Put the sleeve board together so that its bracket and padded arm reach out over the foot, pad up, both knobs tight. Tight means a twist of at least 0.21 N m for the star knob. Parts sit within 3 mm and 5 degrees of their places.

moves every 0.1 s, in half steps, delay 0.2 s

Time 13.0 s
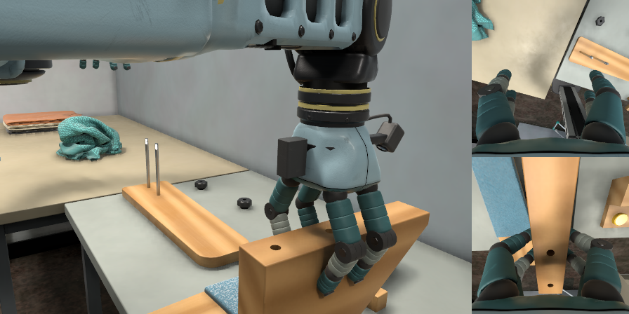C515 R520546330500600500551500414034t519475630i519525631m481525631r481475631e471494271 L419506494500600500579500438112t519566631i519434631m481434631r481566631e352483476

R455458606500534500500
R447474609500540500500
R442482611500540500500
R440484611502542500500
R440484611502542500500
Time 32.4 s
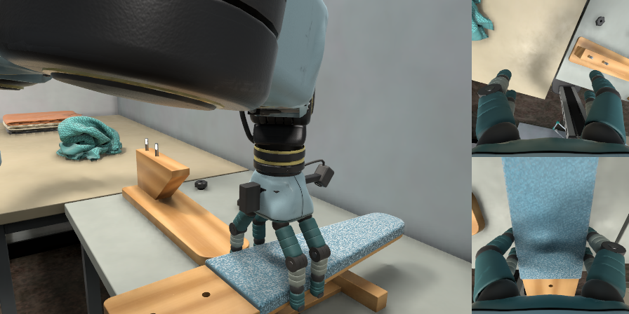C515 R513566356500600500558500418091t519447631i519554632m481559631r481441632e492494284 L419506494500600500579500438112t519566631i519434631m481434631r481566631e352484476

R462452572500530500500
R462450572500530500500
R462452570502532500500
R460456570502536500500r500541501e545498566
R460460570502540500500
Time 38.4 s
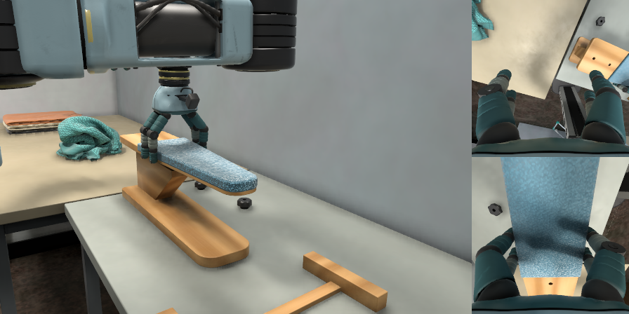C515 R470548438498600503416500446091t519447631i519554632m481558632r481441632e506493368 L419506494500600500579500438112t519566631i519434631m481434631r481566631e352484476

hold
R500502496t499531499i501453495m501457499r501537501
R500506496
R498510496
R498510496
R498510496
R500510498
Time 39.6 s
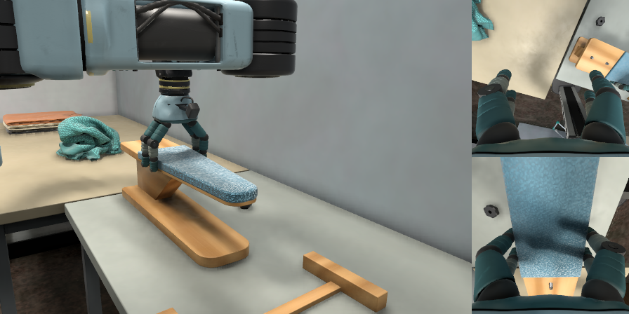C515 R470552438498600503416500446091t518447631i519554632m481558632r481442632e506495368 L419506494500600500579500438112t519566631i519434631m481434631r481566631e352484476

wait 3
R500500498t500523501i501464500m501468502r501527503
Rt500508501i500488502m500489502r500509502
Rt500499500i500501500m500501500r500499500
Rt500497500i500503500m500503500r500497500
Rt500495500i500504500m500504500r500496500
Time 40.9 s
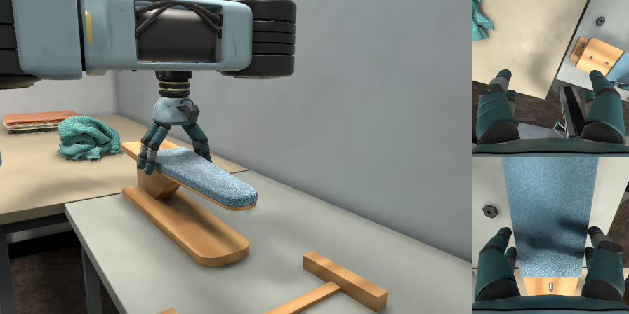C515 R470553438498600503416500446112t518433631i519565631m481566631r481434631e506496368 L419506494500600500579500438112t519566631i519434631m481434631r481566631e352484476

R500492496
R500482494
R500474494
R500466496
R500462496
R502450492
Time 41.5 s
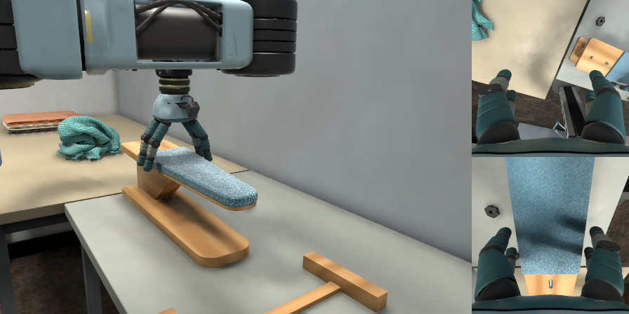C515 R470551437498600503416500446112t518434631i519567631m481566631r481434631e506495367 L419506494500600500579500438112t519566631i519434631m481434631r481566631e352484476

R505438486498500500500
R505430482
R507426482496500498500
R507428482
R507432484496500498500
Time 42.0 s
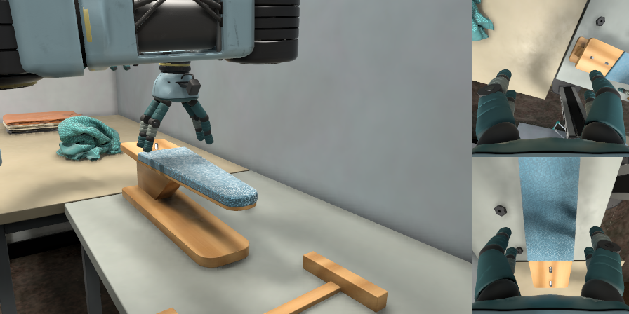C515 R471540436498600503416500446112t518434631i519566631m481566631r481434631e507490366 L419506494500600500579500438112t519566631i519434631m481434631r481566631e352484476

R503452488496500498500
hold
hold
hold
hold
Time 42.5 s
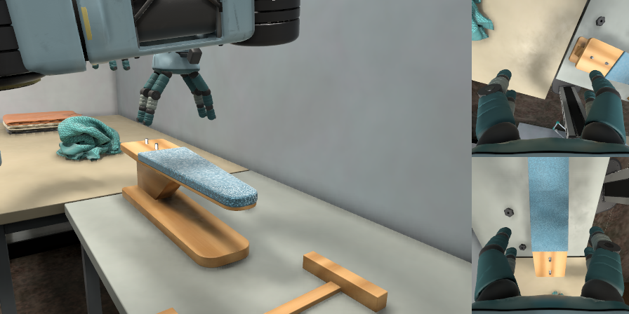C515 R472528433500600501416500446112t518434631i519566631m481566631r481434631e507485365 L419506494500600500579500438112t519566631i519434631m481434631r481566631e352484476

hold
B500500499
B500500493
B500500481
B500500466
B500500453
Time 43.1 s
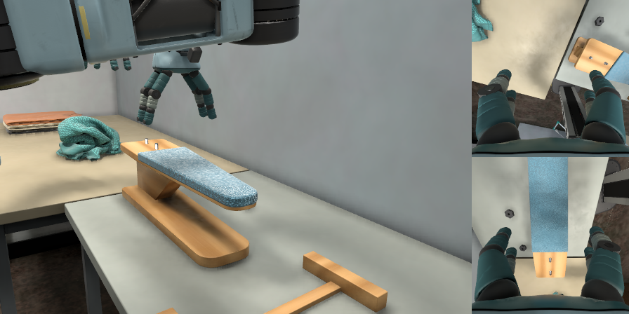C515 R473528432500600500415500447112t518434631i519566631m481566631r481434631e507485365 L420506494500600500578500437112t519566631i519434631m481434631r481566631e353484476

B500500442
B500500434
R500498496 B500500428
B500500425
B500500425
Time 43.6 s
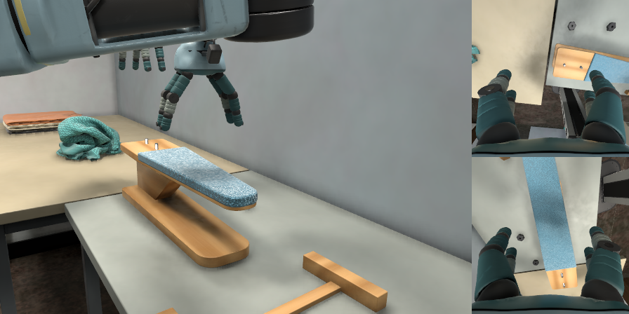C515 R486528414500600500406500465112t518434631i519566631m481566631r481434631e506485343 L447506484500600500564500423112t519566631i519434631m481434631r481566631e375484481

B500500429
B500500435
B500500444
B500500454
B500500467
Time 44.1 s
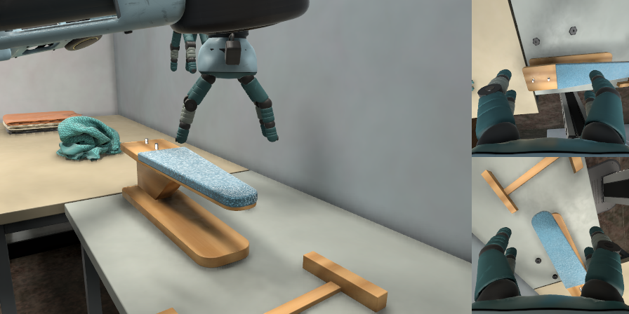C515 R498528386500600500400500490112t518434631i519566631m481566631r481434631e498485313 L478506465500600500542500409112t519566631i519434631m481434631r481566631e408484480

B500500482
hold
hold
hold
hold
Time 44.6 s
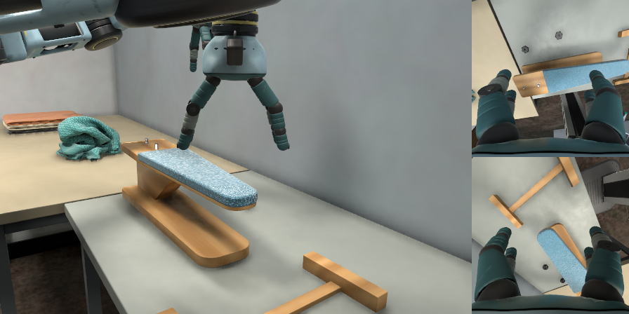C515 R500528377500600500400500499112t518434631i519566631m481566631r481434631e492485301 L487506457500600500534500406112t519566631i519434631m481434631r481566631e421484477

hold
hold
hold
hold
hold
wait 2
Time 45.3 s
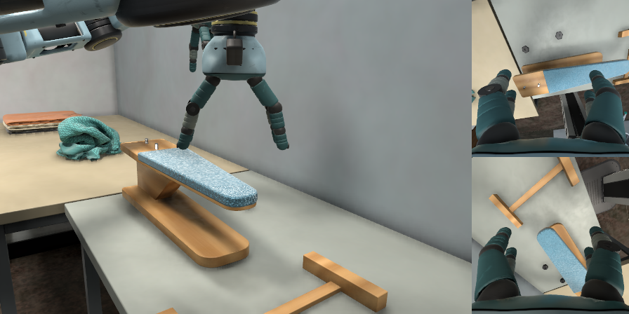C515 R499528377500600500400500499112t518434631i519566631m481566631r481434631e492485302 L487506457500600500534500406112t519566631i519434631m481434631r481566631e420484477

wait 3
L504512496500486500500t500499500i500501500m500501500r500499500e500498500
L508526496500472500500t500495502i500508503m500508503r500492503e498494500
L512538495500460500500t500496500i500504500m500504500r500496500e498492500
L514540495500456500500t500493502i500510503m500510503r500490503e498492498
L514542495500456500500t500498499i500501499m500501499r500499499e500490498
L514540495500456498500t500496501i500507502m500507502r500493502
L514540495500456498500t500488502i500520502m500520502r500480502e502496498
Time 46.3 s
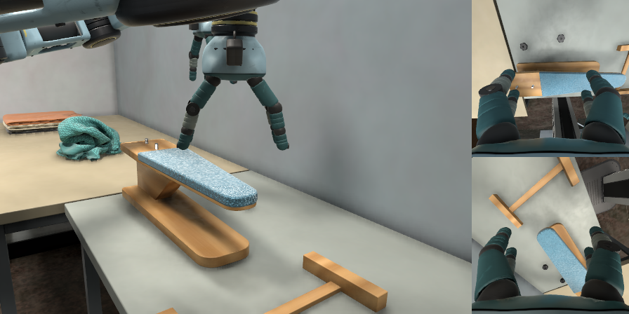C515 R499528377500600500400500499112t518434631i519566631m481566631r481434631e493485302 L489512457499600500551500414105t519561632i519440632m481440632r481560632e420483477

L514542495500456498500t500498499i500500498m500500498r500500498
L514540495500456500500t500501498i500496497m500496497r500504497
L514540495500456500500t500501499i500498499m500498499r500502499
L514540493500456500500t500488501i500518501m500518501r500482501
L516542493500456498500t500498500i500502500m500502500r500498500
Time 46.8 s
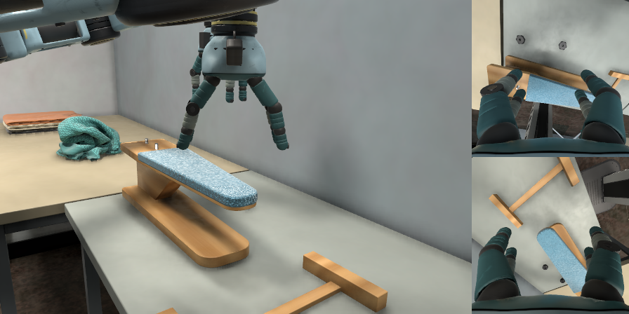C515 R499528377500600500400500499112t518434631i519566631m481566631r481434631e493485302 L492521456500600500576500435092t519555632i519447633m481447633r481553633e420482477

L516542493502456498500t500491500i500513500m500513500r500487500
L516542495500456498500t500502499i500496498m500496498r500504498
L514542495500456500500t500494500i500508499m500508499r500492499
L514540495500456500500t500500499i500498498m500498498r500502498
L514542495500456500500t500495499i500505499m500505499r500495499
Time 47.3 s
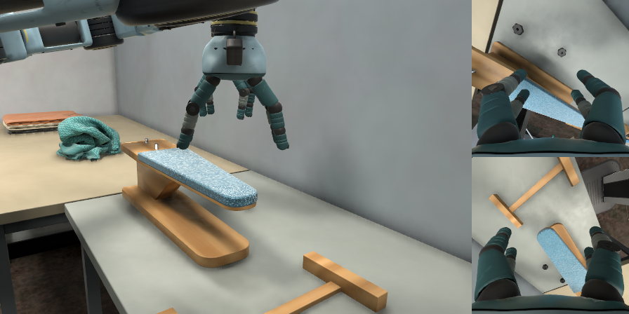C515 R499528377500600500400500499112t518434631i519566631m481566631r481434631e493485302 L496530455500600500593500463074t519547632i519457633m481457633r481543633e423485476

L514542495500456498500t500502499i500496499m500496499r500504499
L514542493500456498500t500502499i500495499m500495499r500505499
L514540493502456498500t500501500i500497500m500497500r500503500
L514540495502456500500t500499500i500499500m500499500r500501500
L514540495500456500500t500499500
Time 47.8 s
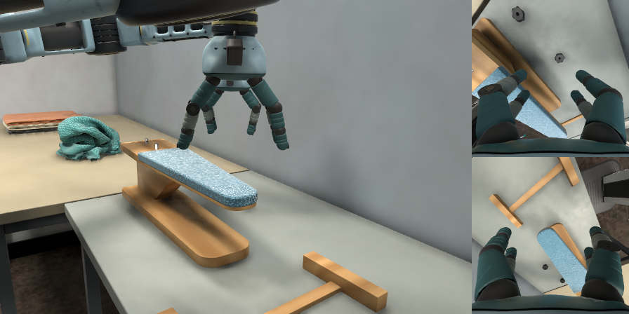C515 R500528377500600500400500499112t518434631i519566631m481566631r481434631e493485302 L499539454500600500600500495074t519546631i519456631m481456631r481544631e426489475

L514540495500456500500t500495500i500508500m500508500r500492500
L514540497500456498500i500504500m500504500r500496500
L514548497500460498500t500494500i500509500m500509500r500491500
L514556497500464498500t500486499i500519498m500519498r500480498
L514562495500468500500t500496500i500505500m500505500r500494500
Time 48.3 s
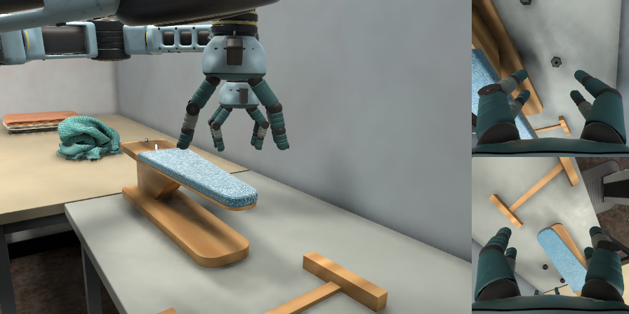C515 R500528377500600500400500499112t518434631i519566631m481566631r481434631e493485302 L503548453500600500596500527067t519542631i519459631m481459631r481541631e429492473

L512564495500470500500t500490499i500513498m500513498r500487498
L510566495500472500500t500503500i500494500m500494500r500507500
L506562496500474498500
L502544498500480498500i500492501
hold
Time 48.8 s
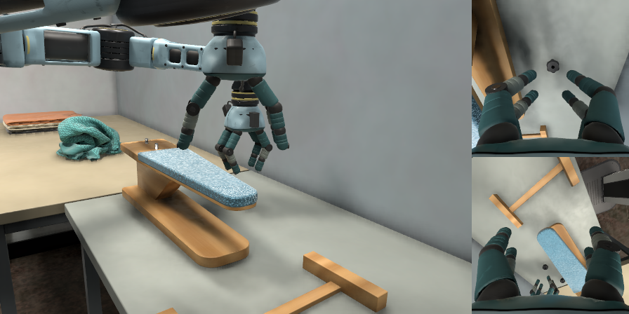C515 R500528377500600500400500499112t518434631i519566631m481566631r481434631e493485302 L506560453499600500587501549043t519531630i519472630m481472630r481528630e432498470

hold
hold
L498498498
hold
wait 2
L498496498
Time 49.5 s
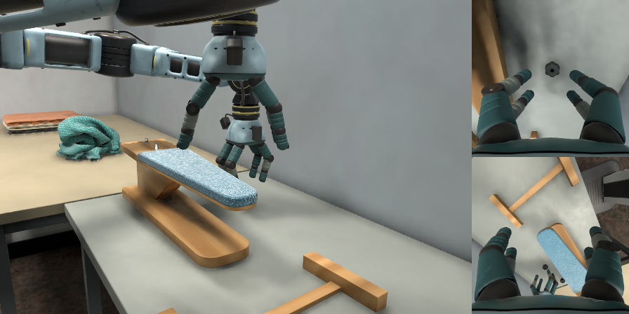C515 R500528377500600500400500499112t518434631i519566631m481566631r481434631e492485302 L507566453500600500582500557055t519536631i519464631m481465631r481536631e432500469

hold
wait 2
L498508500t500495501i500504500m500504501r500496501
L498516504t500494500i500509499m500509500r500491500
L498524506502500500500t500496500i500505500m500504500r500496500
L498526508t500495500i500505500m500505500r500495500
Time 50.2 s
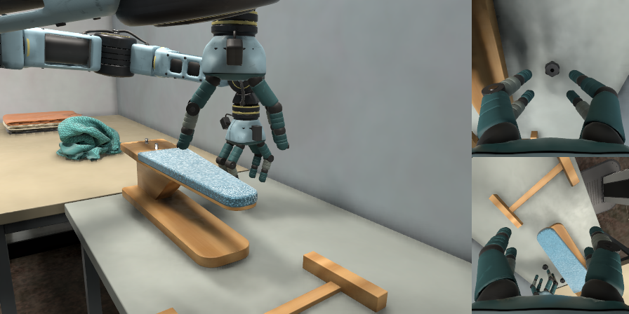C515 R499528377500600500400500499112t518434631i519566631m481566631r481434631e492485302 L507567453500600500582500557052t519534631i519466631m481466631r481534631e432500469

L498530504t500495500i500505500m500505500r500495500
L498530502t500495500i500505500
L498530500t500495500i500505500m500505500r500495500
L498528500t500494499i500509498m500509498r500491498
L496520500t500487496i500519494m500519494r500481494
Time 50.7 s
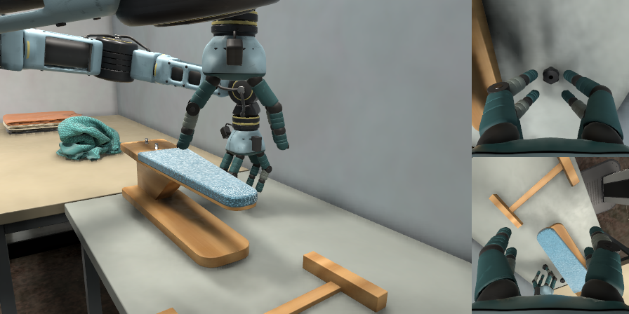C515 R499528377500600500400500499112t518434631i519566631m481566631r481434631e492485302 L507573454500600500582500557036t519526631i519474631m481474631r481526631e433503468

Lt500497499i500505499m500505499r500495499
Lt500503502i500495502m500495502r500505502
L498498500t500506502i500490503m500490503
hold
hold
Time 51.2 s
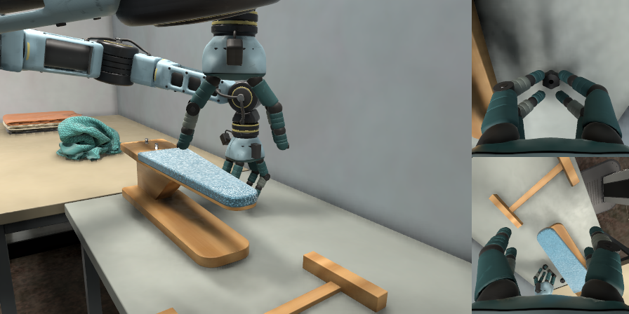C515 R499528377500600500400500499112t518434631i519566631m481566631r481434631e492485302 L507576454500600501582500557023t519521631i519482630m481482630r481519630e433504468

L500506500t500501500
L500512500498498500500
L498518498
L498518498
L496518498
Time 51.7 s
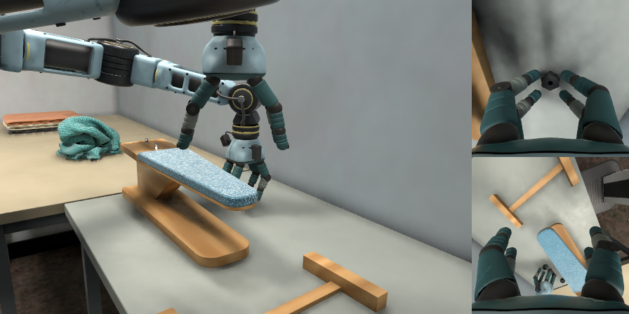C515 R499528377500600500400500499112t518434631i519566631m481566631r481434631e492485302 L507577454500600500582500557030t519523631i519477631m481477631r481523631e433505468

L498518498
L498512498
hold
hold
Lt500496500i500505500m500504500r500495500
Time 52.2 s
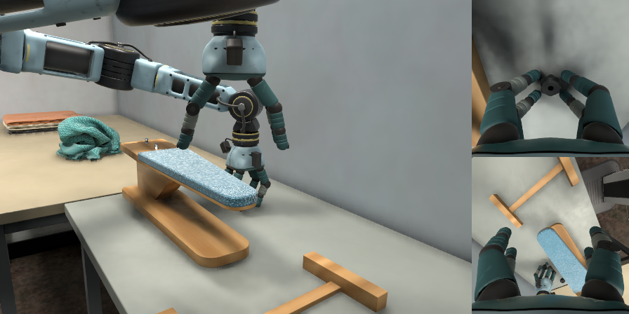C515 R500528377500600500400500499112t518434631i519566631m481566631r481434631e492485302 L507581454500600500582500558030t519523631i519477631m481477631r481523631e433507467

hold
Lt500496500m500504500r500494500
Lt500496500i500505500m500504500r500494500
Lt500496500i500504500m500504500r500495500
Lt500496500i500505500m500504500r500495500
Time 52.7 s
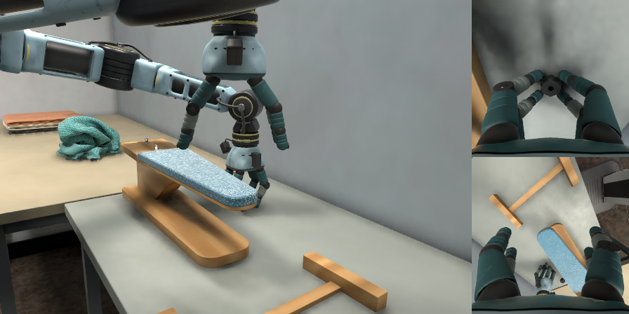C515 R499528377500600500400500499112t518434631i519566631m481566631r481434631e492485302 L507581454500600500582500558021t519519631i519482631m481481631r481518631e433507467

Lt500496500i500505500m500504500r500494500
Lt500496500i500505500m500504500r500494500
Lt500498500i500499500m500504500r500500499
Lt500496499i500507497m500506498r500492497
Lt500487494i500522490m500520491r500478489
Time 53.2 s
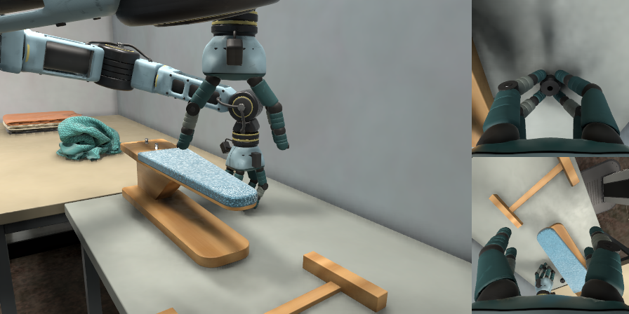C515 R499528377500600500400500499112t518434631i519566631m481566631r481434631e492485302 L507581454500600500582500558012t519514631i519486632m481486631r481512632e433507467

Lt500479489i500534480m500531481r500467479
Lt500478488i500534478m500532479r500466477
Lt499484490
Lt499486492i500533478m500524483r500466477
L498494500
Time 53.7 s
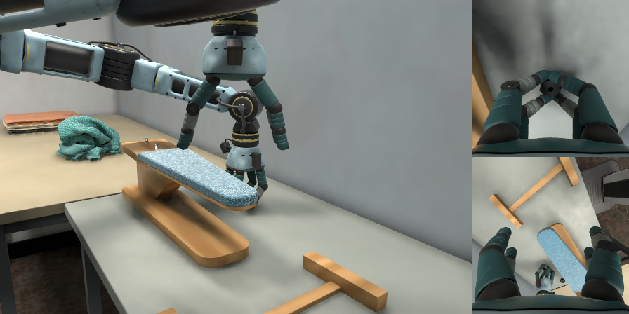C515 R500528377500600500400500499112t518434631i519566631m481566631r481434631e492485302 L507581454500600500582500558000t520503626i519491629m481497627r481508630e433507467

L496486500
L496470500500498500500m500524483
L496456500500496500500e498474508
L496444500500494500500
L494440500502492500500
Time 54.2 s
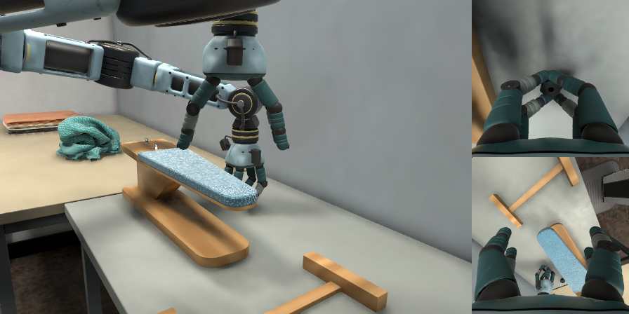C515 R500528377500600500400500499112t518434631i519566631m481566631r481434631e492485302 L507578454500600500582500558000t520503626i519492629m481497627r481508630e433506468

L494438500502490500500
L494440500500490500500
L486434501500486500500
L474420501500480500500
L462408500500474500500
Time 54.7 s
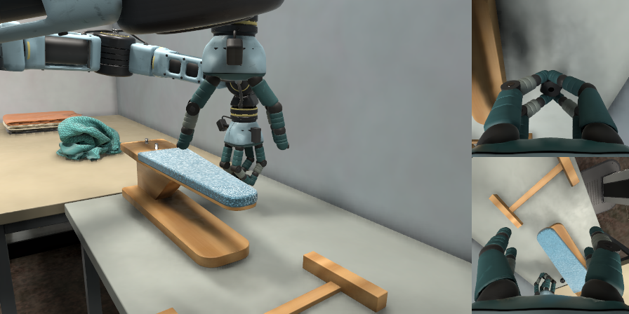C515 R499528377500600500400500499112t518434631i519566631m481566631r481434631e492486302 L506566454500600500578499563000t520503626i519492629m481498627r481509630e432500470

L456404502500470502500
L454402504500470502500
L454402504500468502500
L446410505500466502500
L434428507498464502500
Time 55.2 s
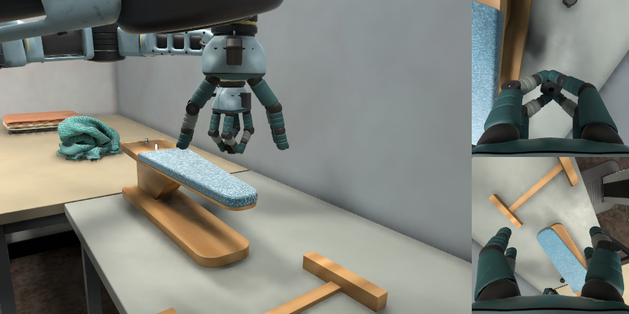C515 R499528377500600500400500499112t518434631i519566631m481566631r481434631e492486302 L498547455501600501564499577000t520503626i519492629m481498627r481509630e425492475

L422444508498462502500
L412456508498460502500
L409460510500460502500
L409462510500460502500
L411464510500460502500
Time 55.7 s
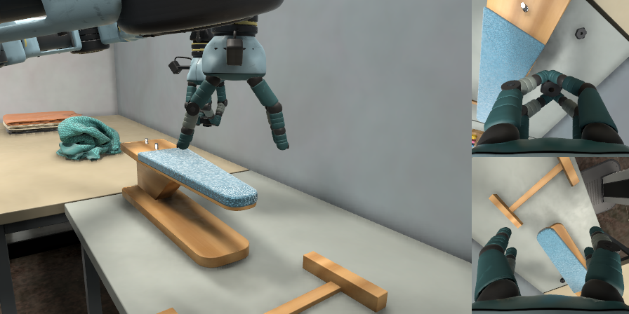C515 R499528377500600500400500499112t518434631i519566631m481566631r481434631e492486302 L484534456501600500541499591000t520503626i519493629m481498627r481509631e413488482

L411464510500460502500
L418470508498464502500e433496515
L428484506498472502500
L440496503498478502500
L446504503500482504500
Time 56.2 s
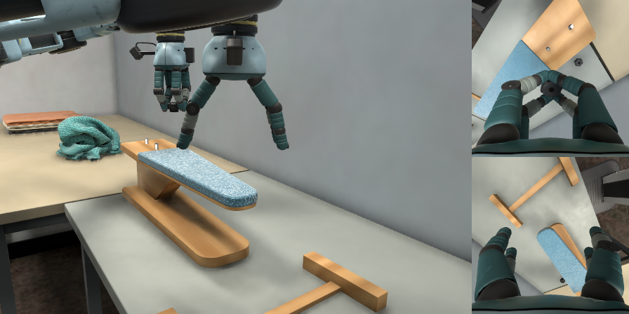C515 R499528377500600500400500499112t518434631i519566631m481566631r481434631e492486302 L466527458502600500515499599000t520502626i519493629m481498627r481509631e397487486

L458502502
L474500501500492502500
hold
L496500498
hold
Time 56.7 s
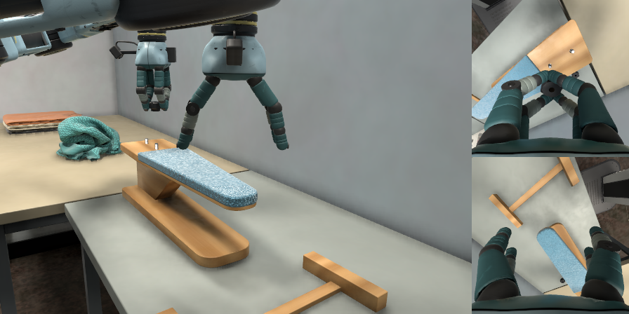C515 R499528377500600500400500499112t518434631i519566631m481566631r481434631e492486302 L457527459501600500504500600000t520502626i519493629m481498627r481509631e388488488

hold
L498516498
L498534496
L496550496
L496556496
L496556494
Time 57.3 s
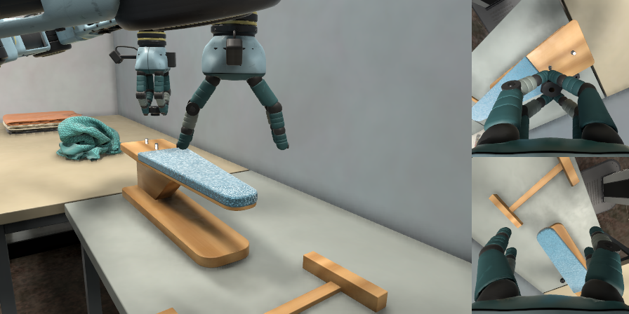C515 R499528377500600500400500499112t518434631i519566631m481566631r481434631e492485302 L457531459500600500504500600000t520502626i519493629m481499626r481509631e387489488

L496552494500500502500
L496542494r500464475
L498528496
L500520498
L500514498
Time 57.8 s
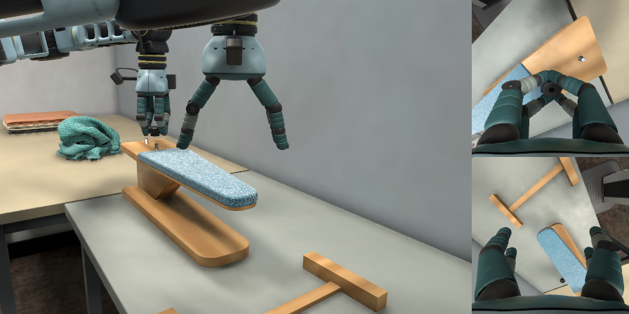C515 R499528377500600500400500499112t518434631i519566631m481566631r481434631e492485302 L456541458499600500504500600000t520502626i519493629m481499626r481509631e386492488

L500510498
L498504498500500498500
hold
hold
hold
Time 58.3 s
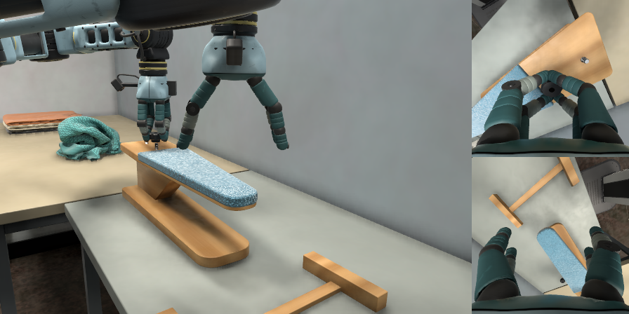C515 R499528377500600500400500499112t518434631i519566631m481566631r481434631e492485302 L456544458499600500504500600000t520502626i519493629m481499626r481509631e386493488

L500500498
L502502500
L500504500
L500504498
L498504498
L498504498
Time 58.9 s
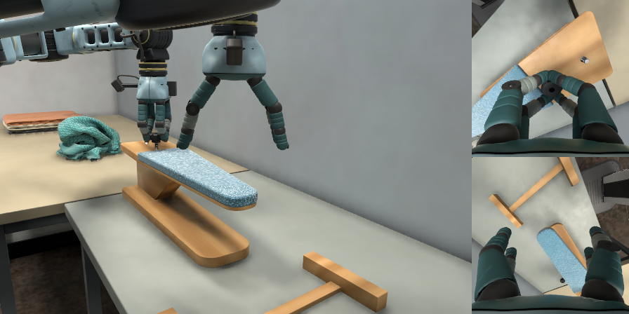C515 R499528377500600500400500499112t518434631i519566631m481566631r481434631e492485302 L457545459500600500504500600000t520502626i519493629m481499626r481509631e386493488

L498504498
L498504498
hold
hold
hold
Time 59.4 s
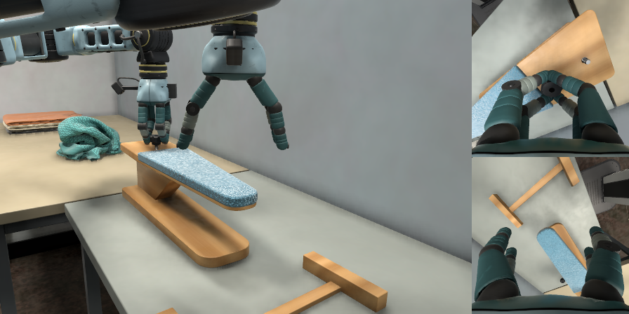C515 R499528377500600500400500499112t518434631i519566631m481566631r481434631e492485302 L457546459500600500504500600000t520502626i519494629m481499626r481509631e386493488

hold
L500500500
L500502500
hold
L500502498
L498502498
hold
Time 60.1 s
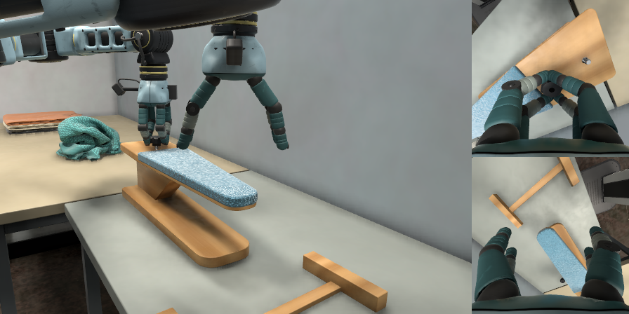C515 R499528377500600500400500499112t518434631i519566631m481566631r481434631e492485302 L457547459500600500504500600000t520502626i519493629m481499626r481509631e386493488

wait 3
L500500498
L500502498
hold
L498502498
Lm500523484
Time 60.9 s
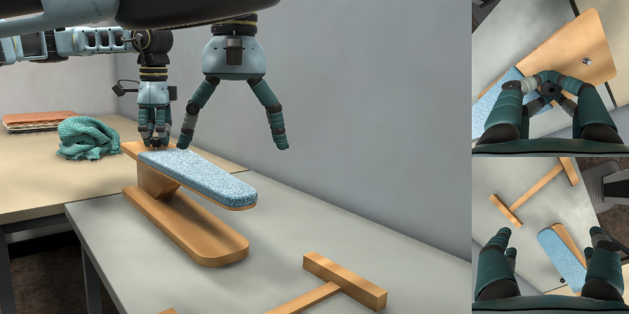C515 R499528377500600500400500499112t518434631i519566631m481566631r481434631e492485302 L457547458500600500504500600000t520500626i519494629m481499626r481509631e386494488

Lt499489493
hold
hold
L498498500502536502500t499488493i500531479
L498498500502570502500r500463475e508494500
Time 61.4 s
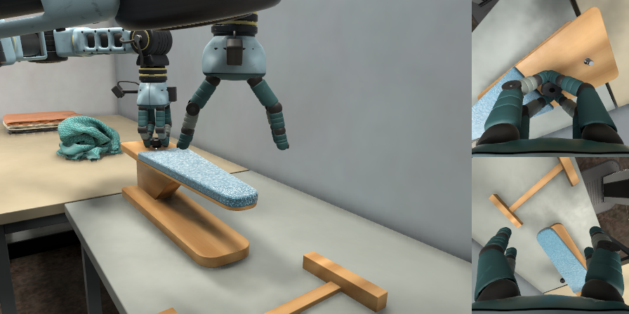C515 R499528377500600500400500499112t518434631i519566631m481566631r481434631e492485302 L457548458501600500504500600000t520500626i519494629m481500626r481509631e386494488

L498500500502596502500
L498500500500604502500
L498500500500608502500
L498500500502608502500
L498500500502608502500
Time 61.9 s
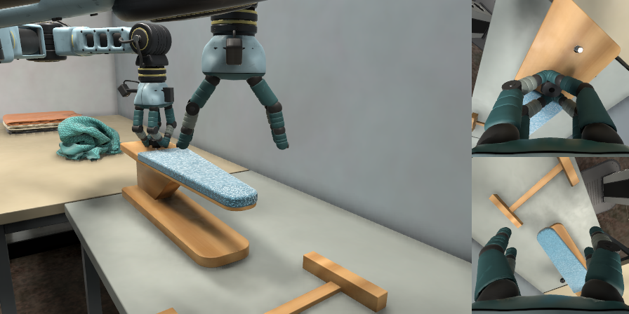C515 R499528377500600500400500499112t518434631i519566631m481566631r481434631e493485302 L456548458501600500548500588000t520500626i519493629m481500626r481509631e385493488

L498500500502608502500
L498500500502608502500
L498500500502608500500
L498500500502608500500e502494500
Re500506502 L498500500502608500500
